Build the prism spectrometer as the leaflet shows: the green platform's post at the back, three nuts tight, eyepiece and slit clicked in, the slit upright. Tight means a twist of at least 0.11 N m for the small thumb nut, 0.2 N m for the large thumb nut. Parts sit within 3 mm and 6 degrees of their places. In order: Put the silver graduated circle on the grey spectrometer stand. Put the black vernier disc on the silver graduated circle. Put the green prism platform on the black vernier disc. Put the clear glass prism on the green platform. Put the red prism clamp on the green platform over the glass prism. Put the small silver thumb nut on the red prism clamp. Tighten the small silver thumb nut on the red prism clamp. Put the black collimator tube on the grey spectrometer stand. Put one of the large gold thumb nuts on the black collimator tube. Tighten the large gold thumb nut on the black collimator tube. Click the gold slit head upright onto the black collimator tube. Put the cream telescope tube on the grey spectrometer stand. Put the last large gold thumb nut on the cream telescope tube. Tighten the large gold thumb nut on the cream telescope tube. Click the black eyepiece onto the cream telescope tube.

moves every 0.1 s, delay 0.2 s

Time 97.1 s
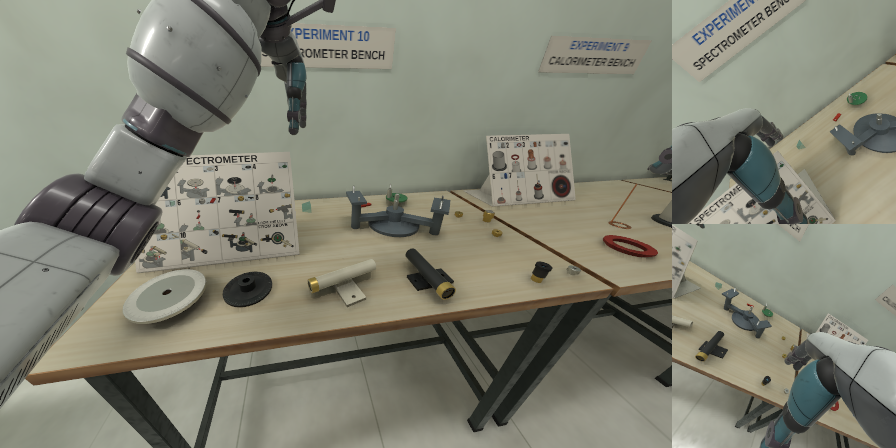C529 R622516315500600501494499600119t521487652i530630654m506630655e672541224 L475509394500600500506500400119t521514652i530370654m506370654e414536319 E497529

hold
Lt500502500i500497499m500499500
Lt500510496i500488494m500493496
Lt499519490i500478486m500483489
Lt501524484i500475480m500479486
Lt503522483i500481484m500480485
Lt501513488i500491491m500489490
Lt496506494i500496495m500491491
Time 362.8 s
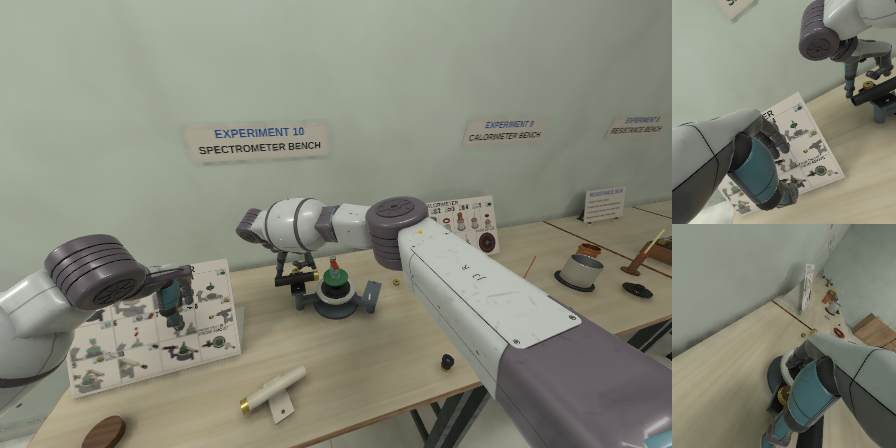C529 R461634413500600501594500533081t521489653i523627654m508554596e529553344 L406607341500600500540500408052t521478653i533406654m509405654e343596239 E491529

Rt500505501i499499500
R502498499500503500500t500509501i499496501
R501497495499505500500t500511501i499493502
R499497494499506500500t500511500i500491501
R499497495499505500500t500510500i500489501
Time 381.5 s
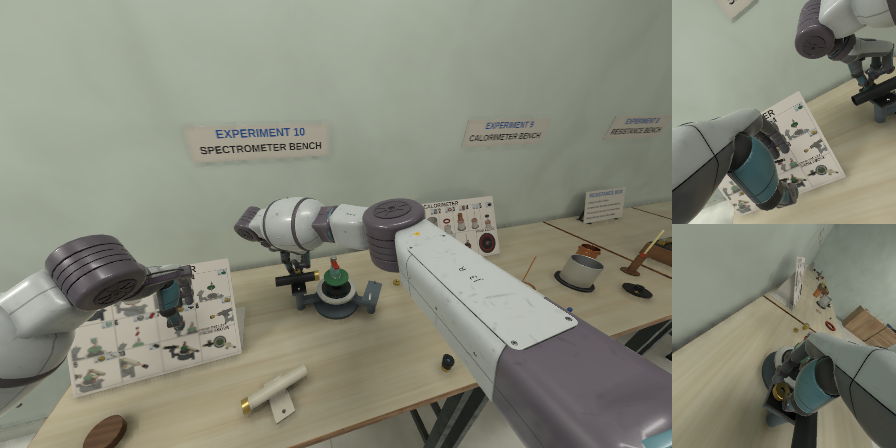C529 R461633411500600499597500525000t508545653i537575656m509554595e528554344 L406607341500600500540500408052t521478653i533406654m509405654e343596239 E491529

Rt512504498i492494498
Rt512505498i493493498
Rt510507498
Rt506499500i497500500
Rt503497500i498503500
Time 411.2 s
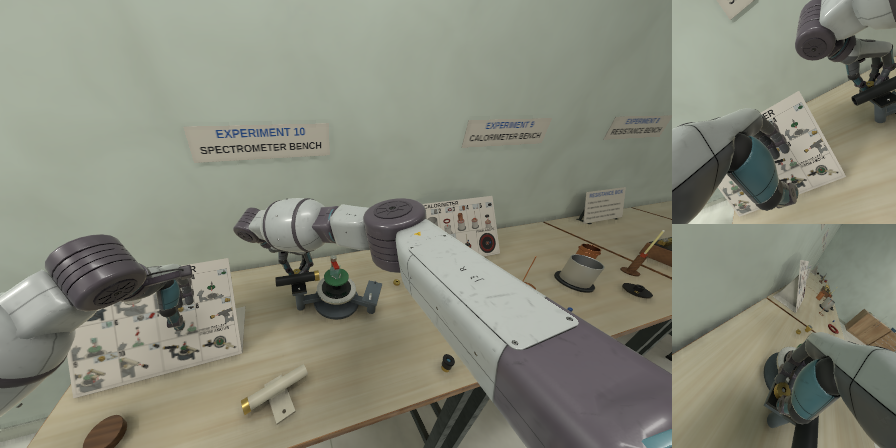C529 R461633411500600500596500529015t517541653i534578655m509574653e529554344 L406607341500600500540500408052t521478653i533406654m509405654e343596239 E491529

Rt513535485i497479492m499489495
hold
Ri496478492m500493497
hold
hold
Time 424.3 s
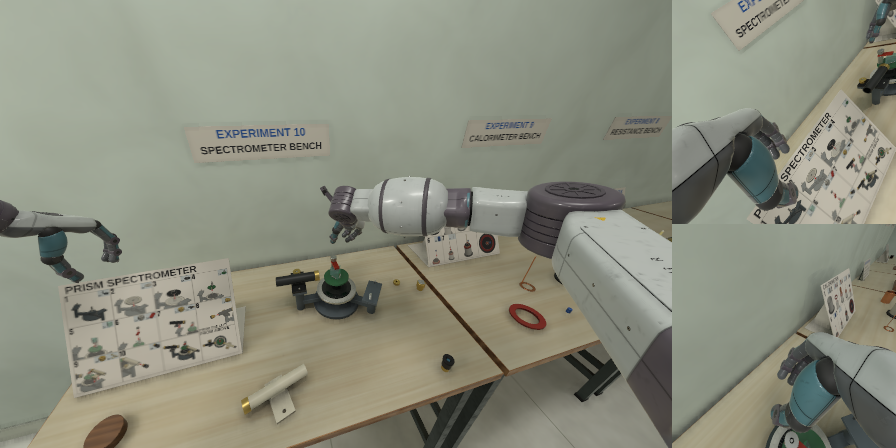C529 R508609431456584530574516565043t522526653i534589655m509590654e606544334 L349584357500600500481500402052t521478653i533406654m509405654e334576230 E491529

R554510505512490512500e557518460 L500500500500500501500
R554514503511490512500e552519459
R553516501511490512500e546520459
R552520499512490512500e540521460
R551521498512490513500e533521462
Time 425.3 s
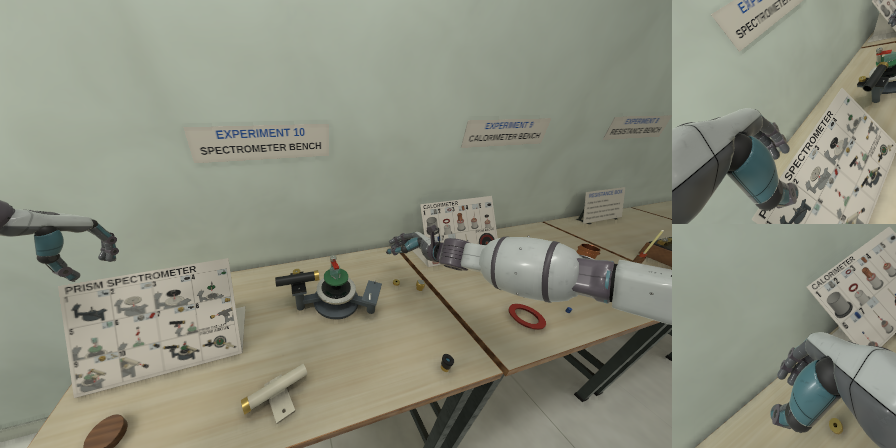C528 R558624433417546533540507591043t522526653i534589655m509590654e648563297 L348584357500600500481500402052t521478653i533406654m509405654e334576230 E491529

R533521494506494507500
R534521494506495507500
R538525492505497506500
R542530490503498504500
R544531489
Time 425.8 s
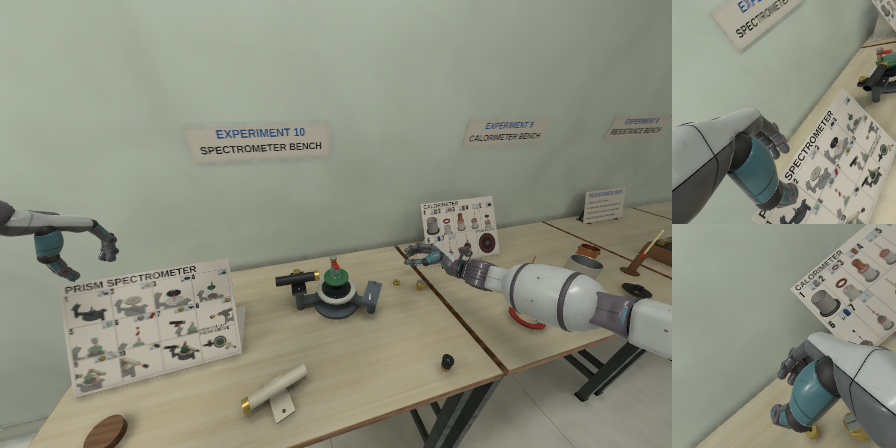C529 R575634429410533528530501595043t522526653i534589655m509590654e651577288 L348584357500600500481500402052t521478653i533406654m509405654e334576230 E491529

R543531488
R542532486
R539532487
R528528490
R516524494
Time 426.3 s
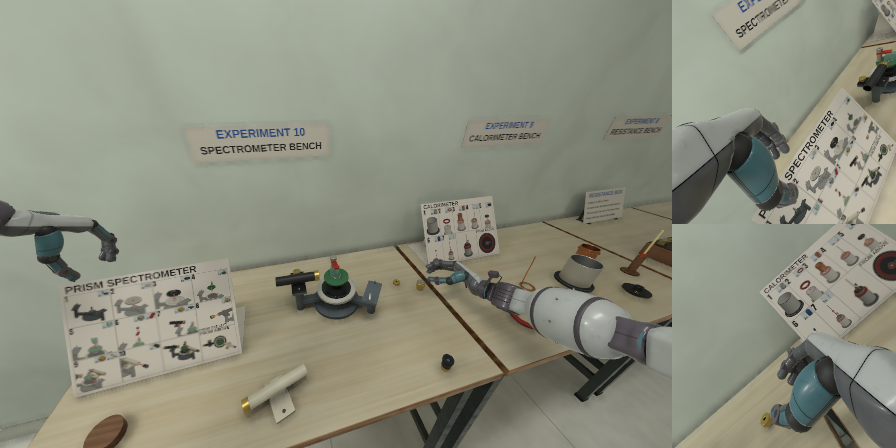C529 R598651422409531528529501596043t522526653i534589655m509590654e652583283 L348584357500600500481500402052t521478653i533406654m509405654e334576230 E491529

R503516499e496506504
R496509501
R496503502
hold
R500500499
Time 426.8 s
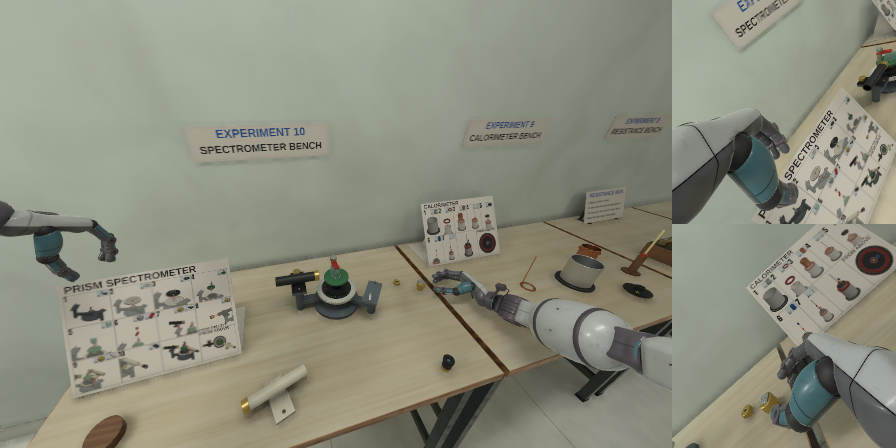C529 R601658420409531528529501596043t522526653i534589655m509590654e650586283 L348584357500600500481500402052t521478653i533406654m509405654e334576230 E491529

hold
L500500500
hold
hold
L500500501
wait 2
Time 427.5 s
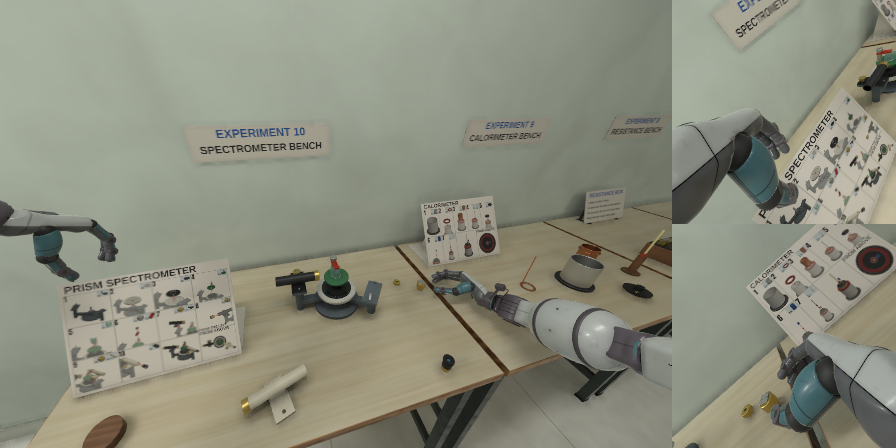C529 R601658420409531528529501596043t522526653i534589655m509590654e650586283 L348584357500600500481500402052t521478653i533406654m509405654e334576230 E491529

hold
Rt500499501i500502501m500499500
Rt500491502i498512502m499490496
Rt499477502i495525502m498474475
Rt500467499i491531499m499467452
Rt501472498i493524498m500480451
Rt501481497i493516496m501493470
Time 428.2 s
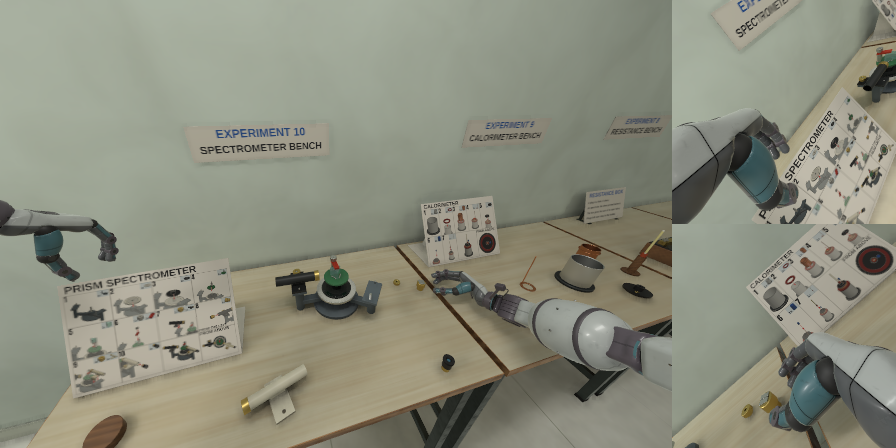C529 R601658420409531528529501596057t521511655i531608657m508570639e650586283 L348584357500600500481500402052t521478653i533406654m509405654e334576230 E491529

Rm501497488
Rt500497499m500498493
hold
Rt499504501i499496501
R498501501t499508501i499492501
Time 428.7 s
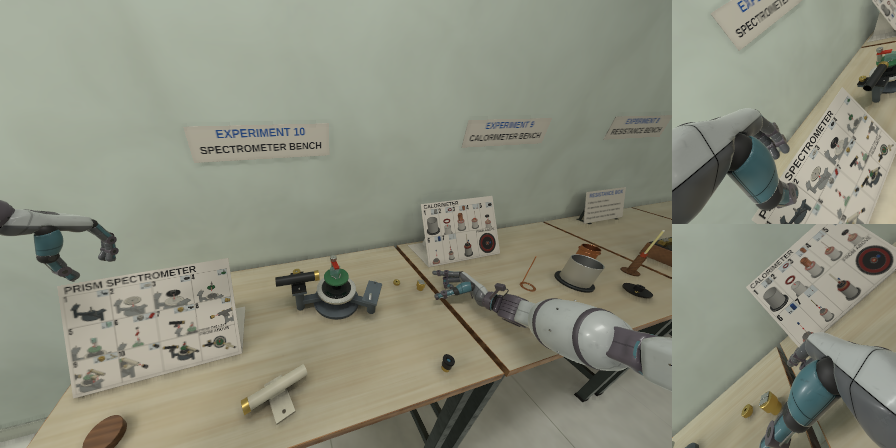C529 R601658420409531528529501596085t522487652i522629653m508554595e650586283 L348584357500600500481500402052t521478653i533406654m509405654e334576230 E491529

R497501501t500511501i500490501
R496501501501500500500t500511501i500492500
R496501501t500511500i500493499
R495502501t500511500i500492499
R495501501t500510500i500491500
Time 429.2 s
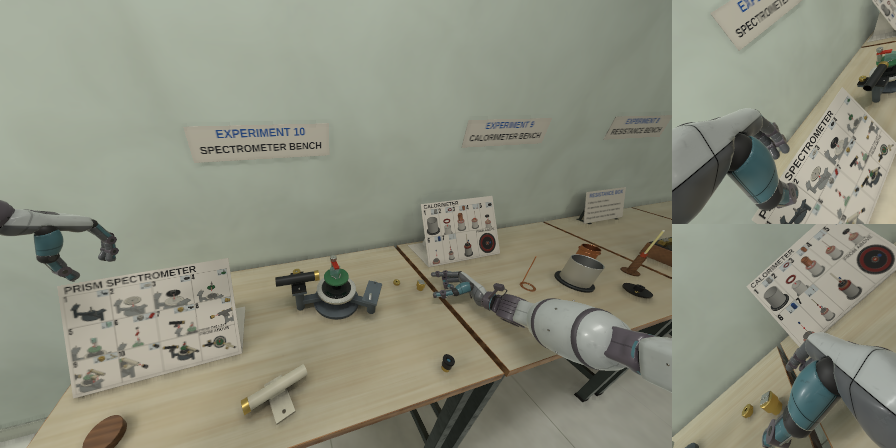C529 R600658421409531528529500596066t521499654i522615655m508554593e650587284 L348584357500600500481500402052t521478653i533406654m509405654e334576230 E491529

R495501501t500510500i500490500
R495501502t500510500i500490500
R495501502t500500499i500499500
R496501501t501508499i501491499m500500497
R496501501t500499500i500498500m501500500
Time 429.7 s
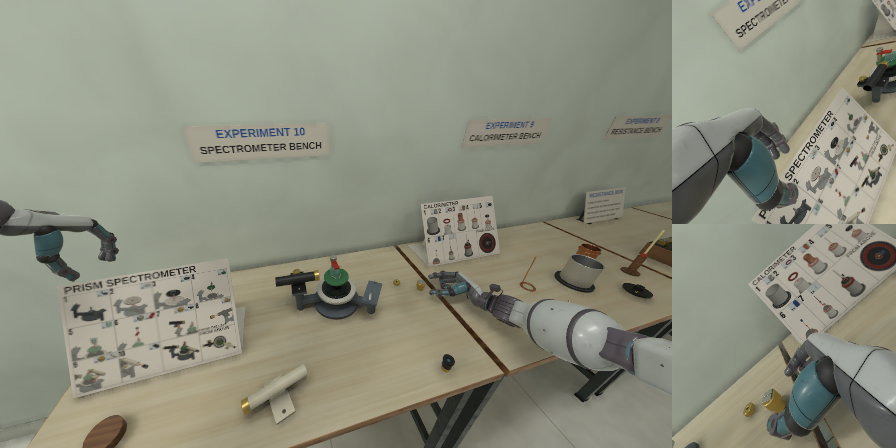C529 R597659422409531528529500596043t521515653i522601655m508554593e649588285 L348584357500600500481500402052t521478653i533406654m509405654e334576230 E491529

R495501501t500504500i500496500
R493502502t500505500i500495500m500500501
R489503504t500514499i501486499m500500496
R483506505t500501500i500501500m499500500
R482506506m500500501
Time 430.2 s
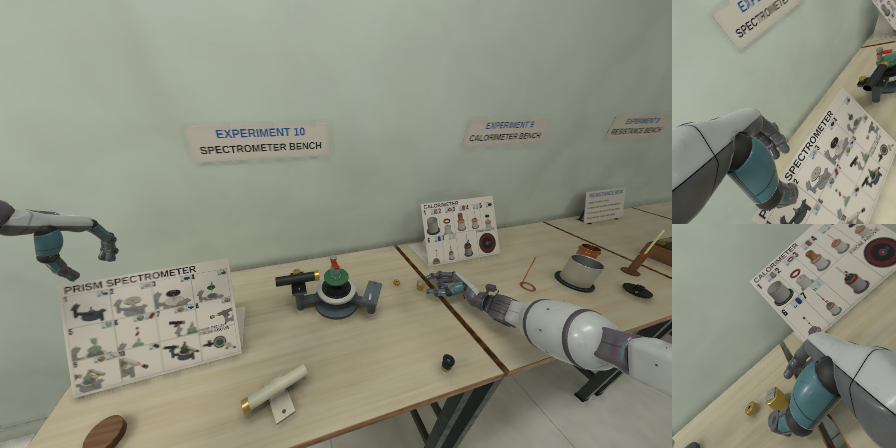C529 R594660422409531528529500596035t522520653i522594655m509554593e647589286 L348584357500600500481500402052t521478653i533406654m509405654e334576230 E491529

R486505504
R493502503i499503500
R497501500
R499500500
hold
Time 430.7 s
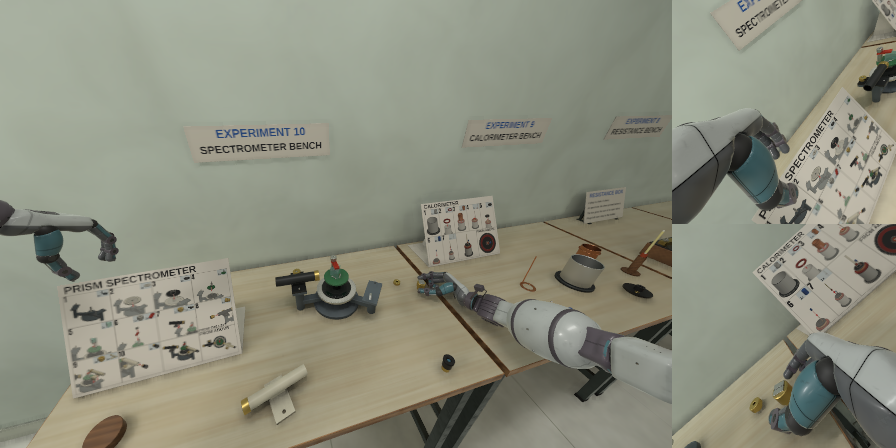C529 R587662425409531528529500596036t522519653i521597655m509554593e645592287 L348584357500600500481500402052t521478653i533406654m509405654e334576230 E491529

Rt499502500i500498500
Rt500506500i501495500
hold
Ri500495500
Rt500503500i500495500
Rt500503500i500495500
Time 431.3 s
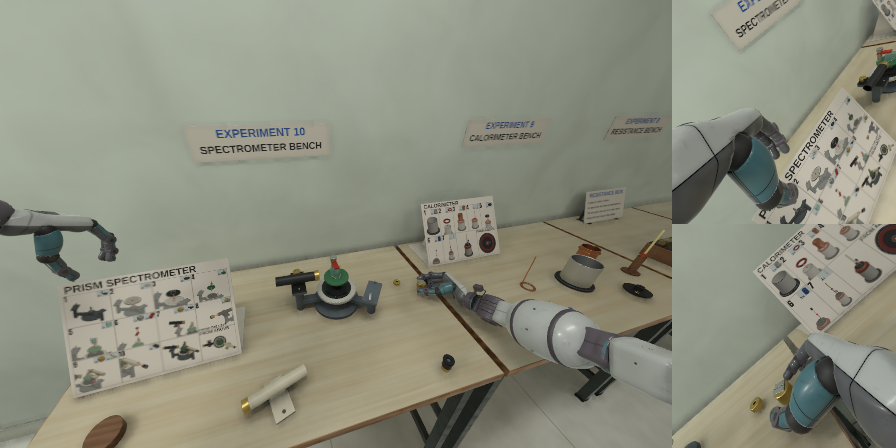C529 R587662425409531528529500596029t522524653i522593655m509554593e645592287 L348584357500600500481500402052t521478653i533406654m509405654e334576230 E491529

Rt500503500i501495500
Rt500503500i501495500
Rt500504500i501495500
Ri500496500
Rt500504500i500496500
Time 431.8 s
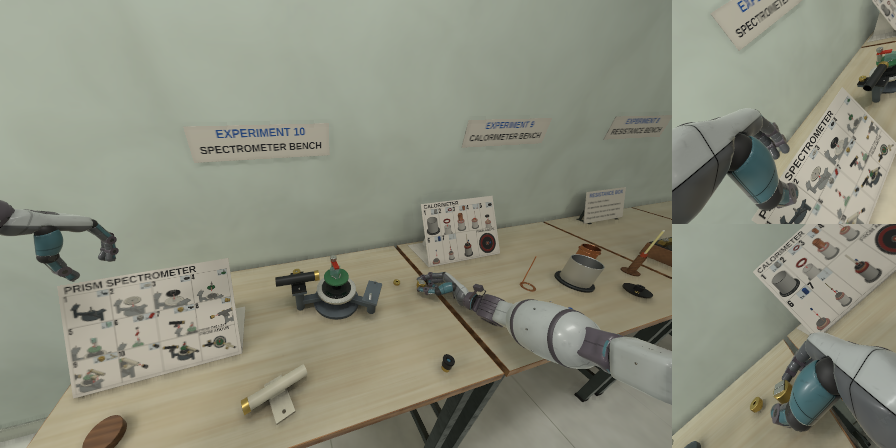C529 R587662425409531528529500596022t522528653i523586655m509554593e645592287 L348584357500600500481500402052t521478653i533406654m509405654e334576230 E491529

Rt500504500i500496500
Rt499500500i501495500
Rt500504499i501496499
Rt501513497i502488496m500500497
Rt502522494i503481493m500499496
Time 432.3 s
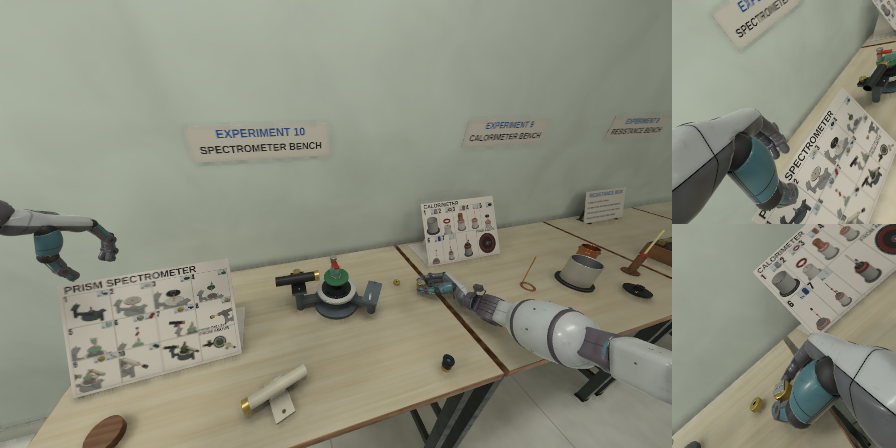C529 R587662425409531528530500596017t521530653i524581655m509554593e645592287 L348584357500600500481500402052t521478653i533406654m509405654e334576230 E491529

Rt502523493i503479493
Rt502523494m500500496
Rm500500496
Rm500500496
Rm500500496
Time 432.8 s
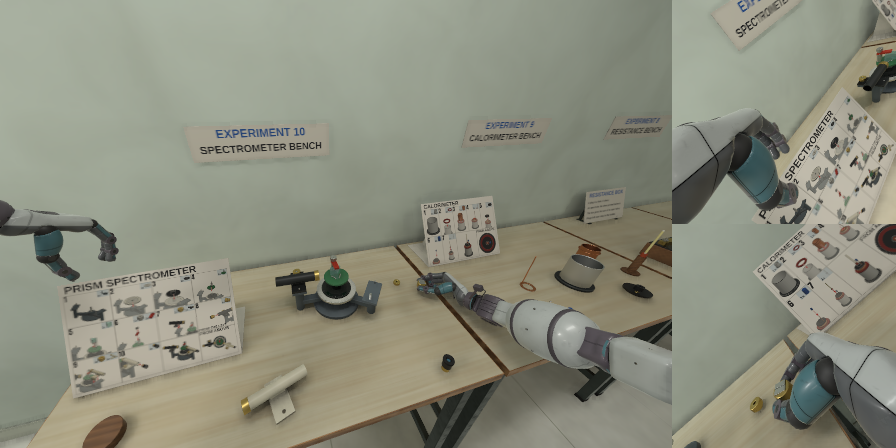C529 R587662425409531528530500596013t521533653i524579654m509554587e645592287 L348584357500600500481500402052t521478653i533406654m509405654e334576230 E491529

Rt502517496i502484496m500500498
Rt501506499i501495499m500500501
Rt500499500i500500499
Ri500500499m500500502
Rt500499500
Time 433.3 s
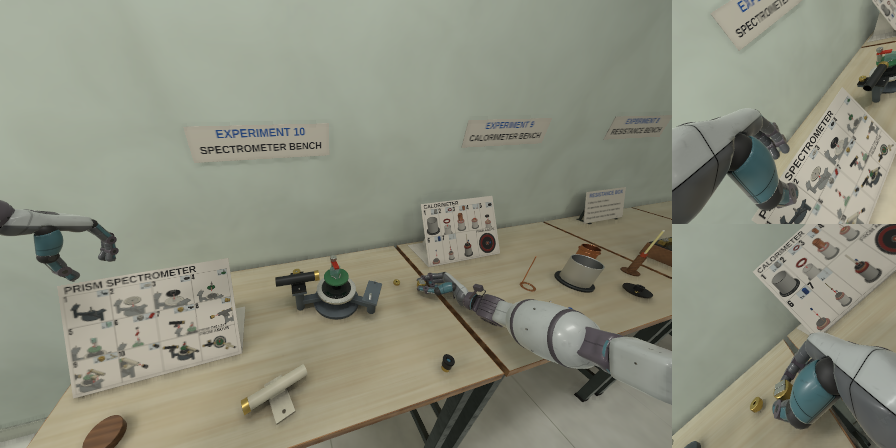C529 R587662425409531528530500596015t521532653i524581654m509554585e645592287 L348584357500600500481500402052t521478653i533406654m509405654e334576230 E491529

Rt500499500i500501500
Rt500497500i500502500
Rt500493500i499508501m500500502
Rt500492500i498510501m500500503
Rt500495500m500500505
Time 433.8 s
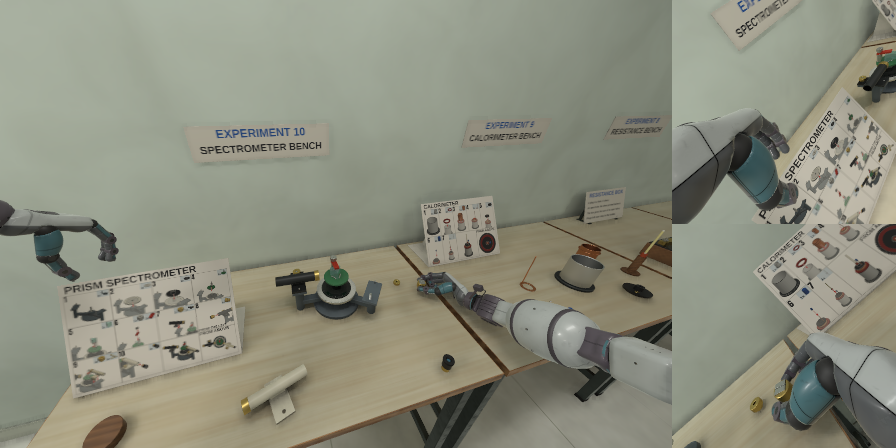C529 R587662425409531528529500596021t521528653i523584654m509554586e645592287 L348584357500600500481500402052t521478653i533406654m509405654e334576230 E491529

Rm500500505
Rm500500503
Rm500501502
R503500499
R505500498
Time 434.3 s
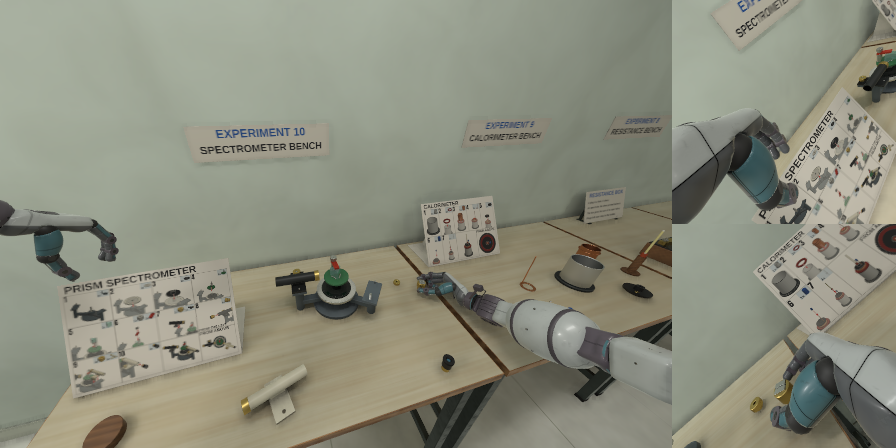C529 R587662425409531528529500596030t521523653i522593655m509554592e645592287 L348584357500600500481500402052t521478653i533406654m509405654e334576230 E491529

hold
hold
Rt500501500i500497500
Rt500505500i501494500
hold
Ri501494500
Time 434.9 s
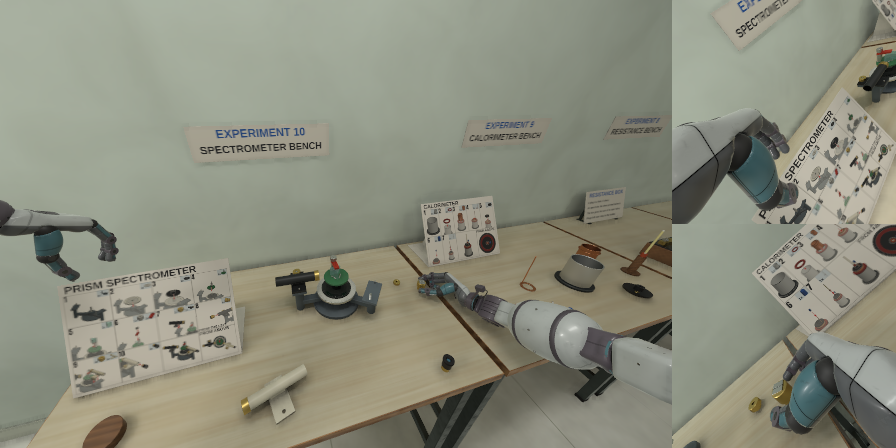C529 R588662424409531528529500596029t521524653i522591655m509555593e645592287 L348584357500600500481500402052t521478653i533406654m509405654e334576230 E491529

Rt500503500i500494500
Rt500503500i500495500
Rt500503500i500494500
Rt500504500i501494500
Rt500504500i500499500
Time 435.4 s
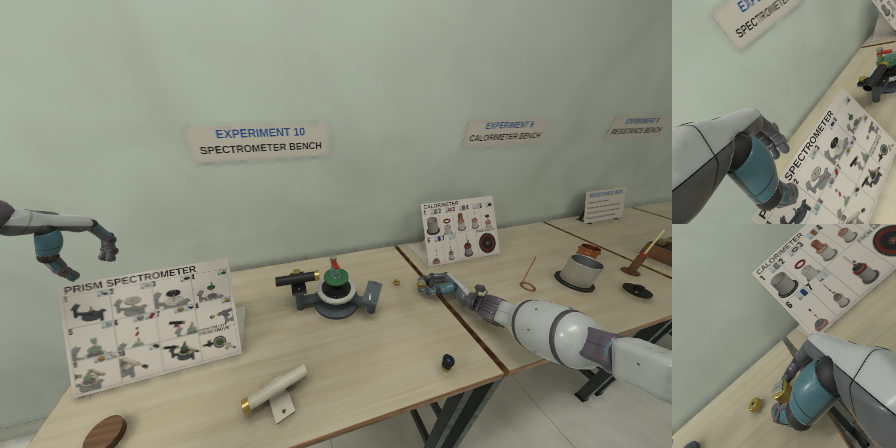C529 R588662424409531528529500596019t521529653i523583655m509555593e645592287 L348584357500600500481500402052t521478653i533406654m509405654e334576230 E491529

Rt500507499i501492498m500500499
Rt501516496i502483494m500499496
Rt502522494i504476492
Rt502522494m500500496
Rt503523494i504477493m500500496
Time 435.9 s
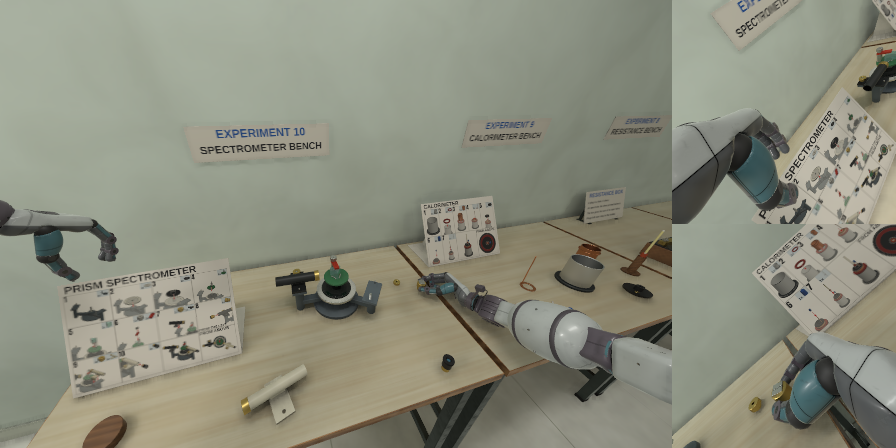C529 R588662424409531528529500596015t521531653i523579655m509554590e645592287 L348584357500600500481500402052t521478653i533406654m509405654e334576230 E491529

Rm500500496
Rm500500496
hold
R500499500m500500496
R500496500
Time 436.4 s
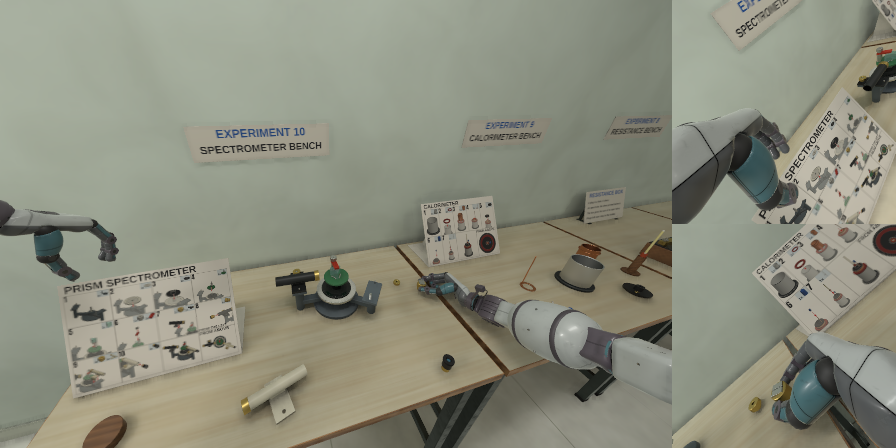C529 R588662424409531528529500596015t521531653i524579655m509554584e645592287 L348584357500600500481500402052t521478653i533406654m509405654e334576230 E491529

R499490500500500499500m500500496
R495478499501500497500
R490467498501500494500m500501498
R481458496501499491500
R472455494500499488500
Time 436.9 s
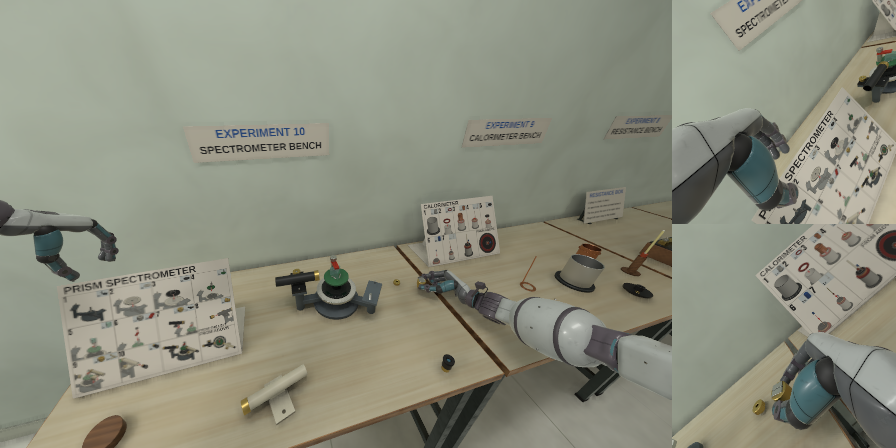C529 R587656424410533529530498595015t521531653i524579655m509554579e649586284 L348584357500600500481500402052t521478653i533406654m509405654e334576230 E491529

R466458492500498487500
R463462492501498488500
R460466492501498488500
R459467492501498488500
R457468492501498487500e498471513
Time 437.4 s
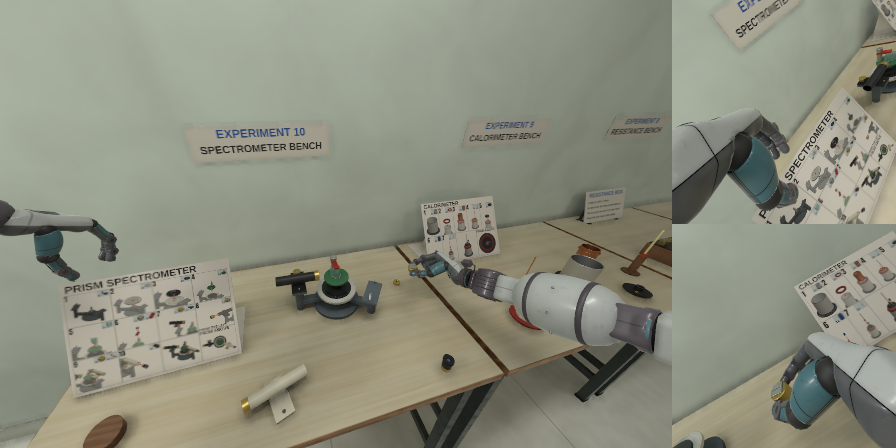C529 R571635420419551528527491596015t521531653i524579655m509555579e655570285 L348584357500600500481500402052t521478653i533406654m509405654e334576230 E491529

R454470490500498486500
R450471489500498486500
R448472490500498486500
R447475490500498487500
R447476490501498487500e480487529
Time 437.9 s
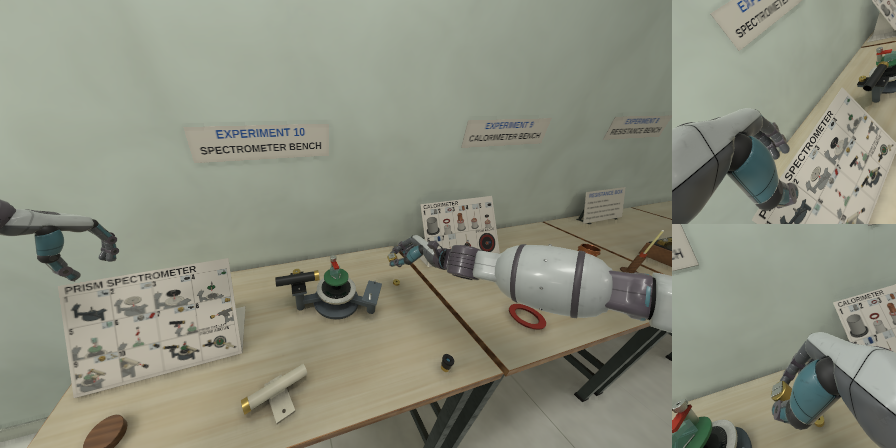C528 R547619415433569527522483596015t521531653i524579655m509555579e651559294 L348584357500600500481500402052t521478653i533406654m509405654e334576231 E491529

R447480489501498486500t504524493m500501500e476487533
R445480490501498486500e471488536
R444486489500498486500e465490539
R443486489501498486500e460489540
R443491489501499486500e455489541
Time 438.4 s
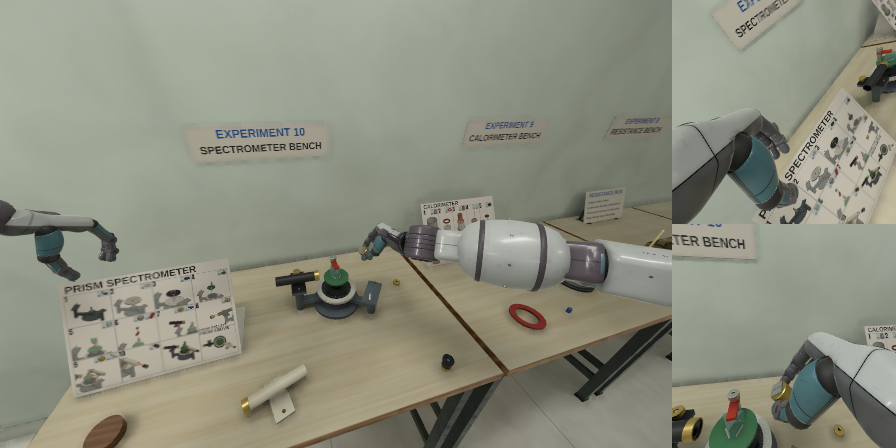C529 R519608409452583527514477596015t522532653i524579655m509556579e637553311 L348584357499600500481499402052t521478653i533406654m509405654e334576230 E491529

R442493489501499486500e449489541
R442497488501499486500e445490539
R442500488501498486500e440490536
R442504488501498486500e436491534
R442506489501499486500e433492530
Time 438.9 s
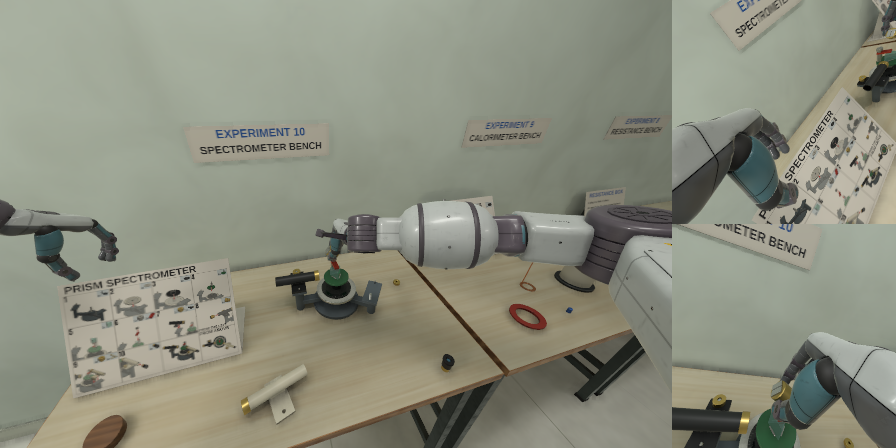C529 R489605403474592528505472596015t522532653i524579655m509556579e610548332 L348584357499600500481499402052t521478653i533406654m509405654e334576230 E491529

R443512489501499486500e430495526
R444512490501499487500e429496521
R446517489501499487500e428499516
R447521489501498486500e428503512
R448523489501498486500e428505507
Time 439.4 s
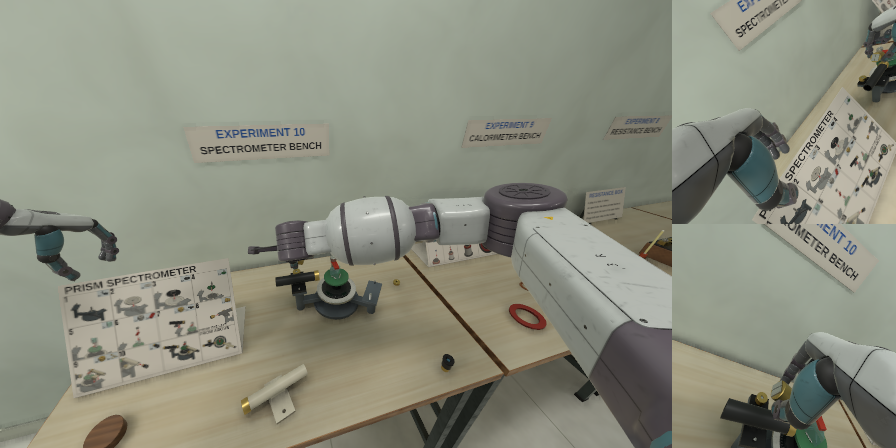C529 R459611397497596529496471596015t522532653i524579655m509556579e572545345 L348584357499600499481499402052t521478653i533406654m509405654e334576230 E491529

R451528490501499486500e429509502
R462528493502499487500e440510498
R477530497502498488500e456510496
R493524500501498491500
R505513502501499495500
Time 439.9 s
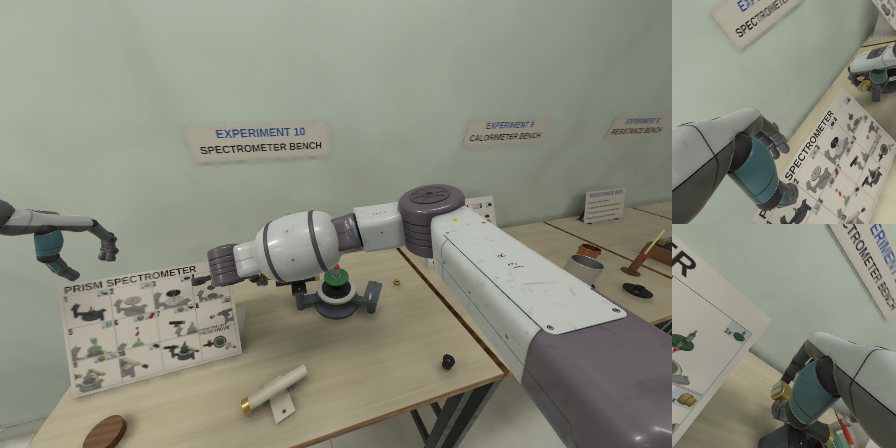C529 R436625392521593531486472595015t522532653i524579655m509556579e539549346 L348584357499600500481500402052t521478653i533406654m509405654e334576230 E491529

R508505502
hold
hold
hold
hold
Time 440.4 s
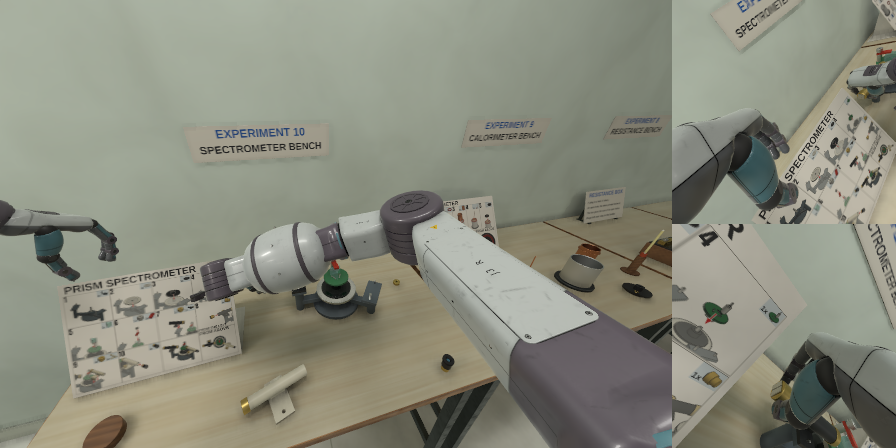C529 R437630393527591532483472594015t522532653i524579655m509556579e537551345 L348584357499600500481500402052t521478653i533406654m509405654e333576230 E491529

hold
hold
R502499499499498500500
R503499498499497499500
R504499499499498499500
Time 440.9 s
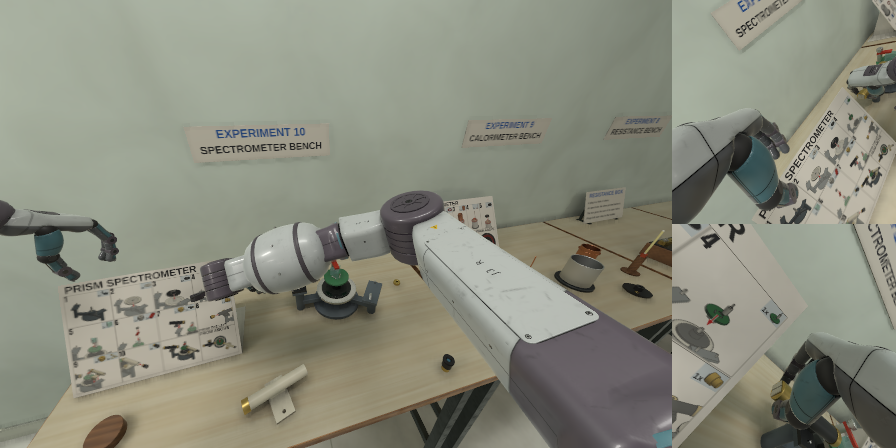C529 R437630393526591532482472594015t522532653i524579655m509556579e538551345 L348584357500600500481500402052t521478653i533406654m509405654e334576230 E491529

R505500500
R505500501
R505500501
R506500501
R506499502
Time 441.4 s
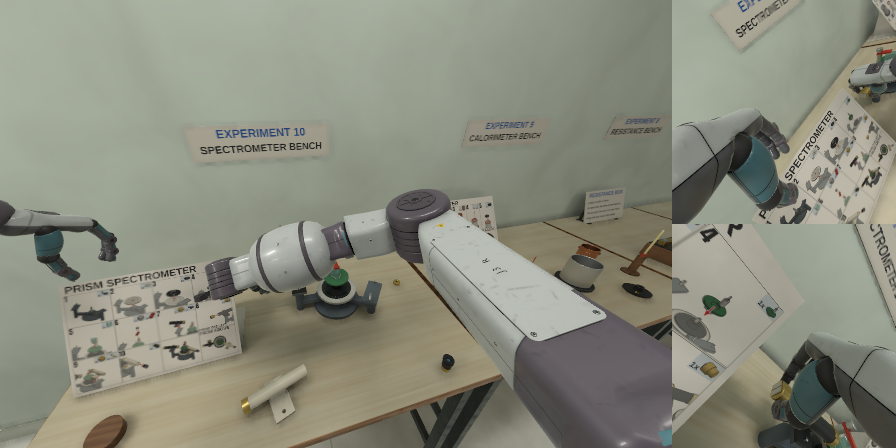C529 R440630393527591532480473594015t522532653i524579655m509556579e541550346 L348584357500600500481500402052t521478653i533406654m509405654e334576230 E491529

R507500502
R508500502
R510500502t499522494
R501499500500500500500
hold
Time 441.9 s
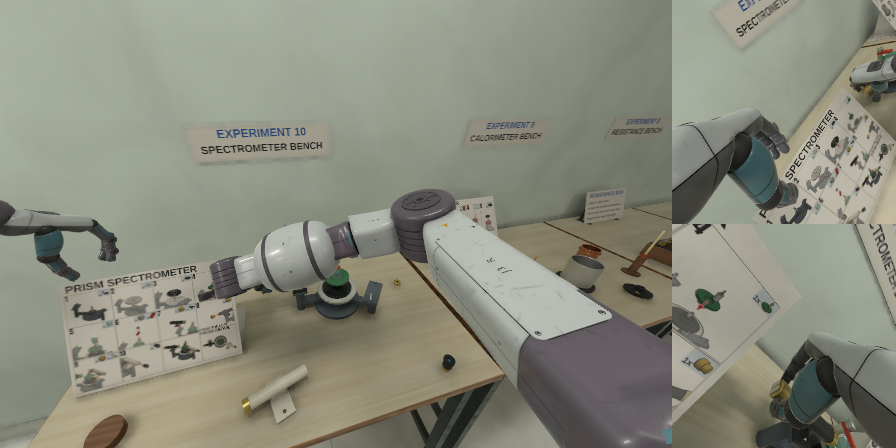C529 R442630393526591532479473594015t527533653i524580655m509556579e544550346 L348584357500600500481500402052t521478653i533406654m509405654e334576230 E491529

hold
R501500500
hold
hold
R501500499
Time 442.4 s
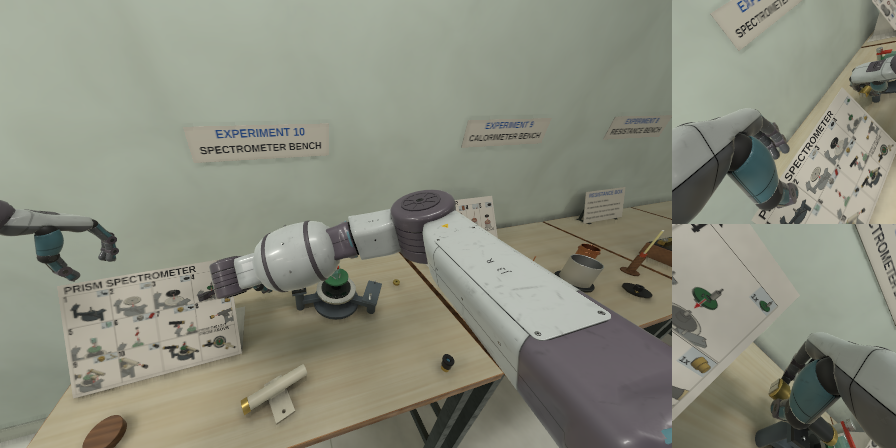C529 R441630393526591532479473594015t524533653i524579655m509556579e543551346 L348584357500600500481500402052t521478653i533406654m509405654e334576230 E491529

R500500499t499522494i503477492
R499500498
R499500498502501500500
R500500498503501501500
R500500497503501501500
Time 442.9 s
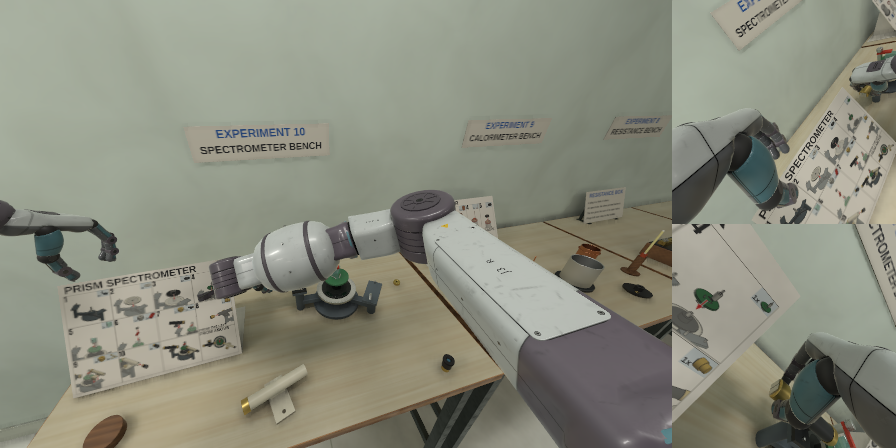C529 R441630393526591533480472594015t522532653i523579655m509556579e542551346 L348584357500600500481500402052t521478653i533406654m509405654e334576230 E491529

R501499497504501501500
R501500498504500501500
R501500499504500501500
R502500499
R503500499502501500500
